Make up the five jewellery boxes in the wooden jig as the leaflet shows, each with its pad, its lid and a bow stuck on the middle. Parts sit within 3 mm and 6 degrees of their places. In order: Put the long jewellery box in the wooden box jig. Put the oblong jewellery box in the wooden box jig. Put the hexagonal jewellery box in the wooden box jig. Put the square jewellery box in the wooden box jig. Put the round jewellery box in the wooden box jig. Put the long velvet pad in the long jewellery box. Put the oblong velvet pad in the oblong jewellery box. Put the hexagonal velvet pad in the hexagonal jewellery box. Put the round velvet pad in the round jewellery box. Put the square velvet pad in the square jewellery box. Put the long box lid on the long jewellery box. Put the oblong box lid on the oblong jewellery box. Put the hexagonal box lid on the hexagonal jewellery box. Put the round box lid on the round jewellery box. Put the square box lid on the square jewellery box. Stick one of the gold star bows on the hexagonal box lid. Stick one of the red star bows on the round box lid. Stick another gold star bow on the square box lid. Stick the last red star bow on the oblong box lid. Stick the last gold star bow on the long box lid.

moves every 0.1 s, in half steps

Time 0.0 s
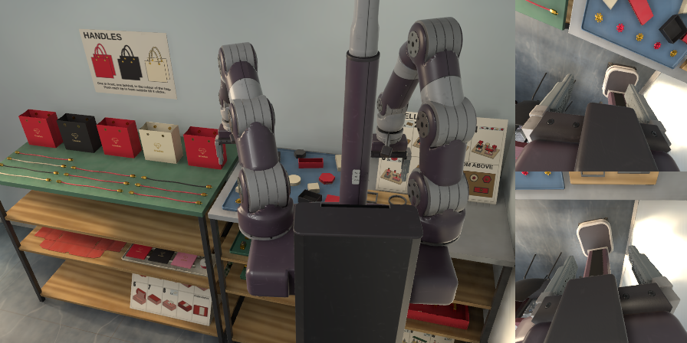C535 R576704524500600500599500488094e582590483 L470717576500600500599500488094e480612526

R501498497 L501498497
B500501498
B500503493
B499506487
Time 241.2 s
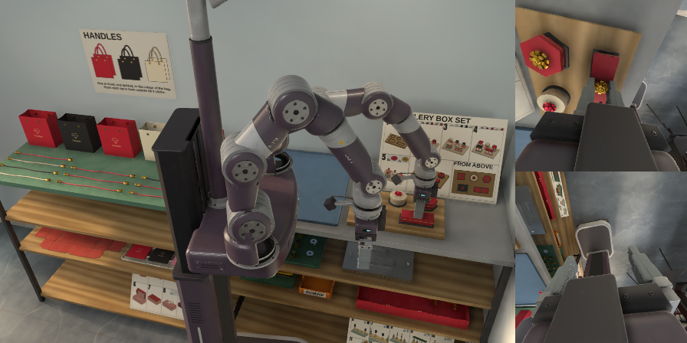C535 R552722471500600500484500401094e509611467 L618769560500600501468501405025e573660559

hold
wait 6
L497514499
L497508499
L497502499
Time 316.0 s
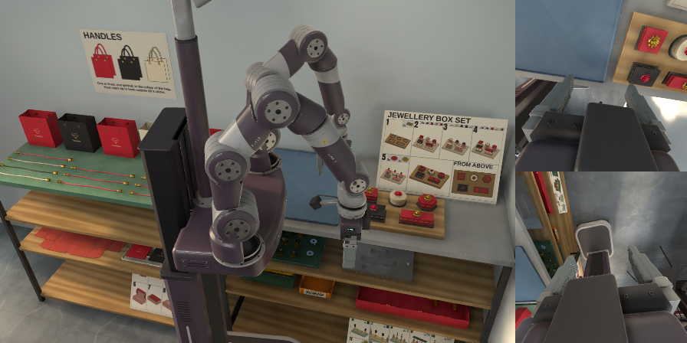C535 R543722472500600500484500401094e500611468 L550742586501600500595499469094e527620575

L439502520
L452502515
L468500510
L479498507
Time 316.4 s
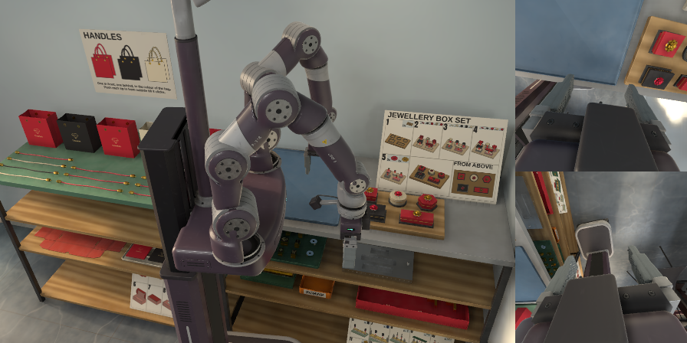C535 R543722472500600500484500401094e500611468 L541743589500600500595500469094e522619578

hold
hold
hold
hold
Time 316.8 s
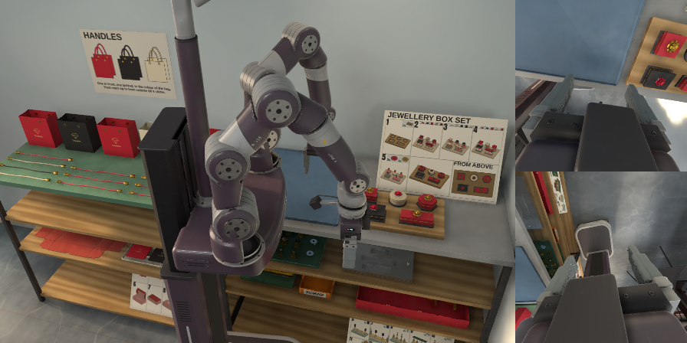C535 R543722472500600500484500401094e500611468 L540743589500600500595500469094e522619578

hold
hold
hold
hold
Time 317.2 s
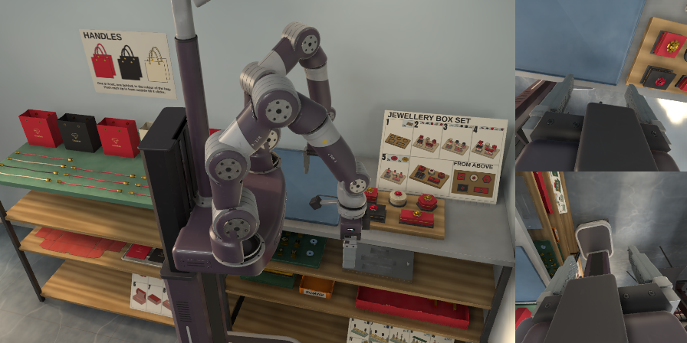C535 R543722472500600500484500401094e500611468 L540743589500600500595500469094e522619578

hold
hold
hold
hold
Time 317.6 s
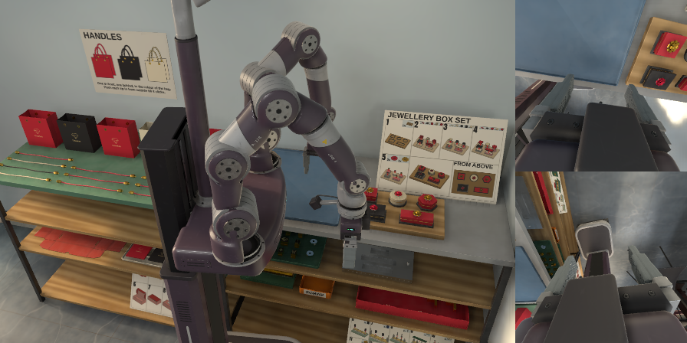C535 R543722472500600500484500401094e500611468 L540743589500600500595500469094e522619578

done
